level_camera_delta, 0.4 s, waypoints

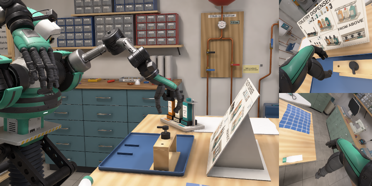R -246 99 823, 0 100 0, 68 0 -73, 96, tips 15 -12 123, 21 106 124, 4 106 125, -13 107 122, -28 104 102. L 99 259 1194, -1 100 0, -97 -1 -23, 46, tips 15 -16 124, 23 -77 126, 6 -77 125, -10 -40 66, -21 -39 60. Camera 435, 0 16 99, 100 2 0

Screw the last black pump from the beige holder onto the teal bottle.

R500500500500500500500 L480520422500471499500t500500500m500500500r500500499l500500500
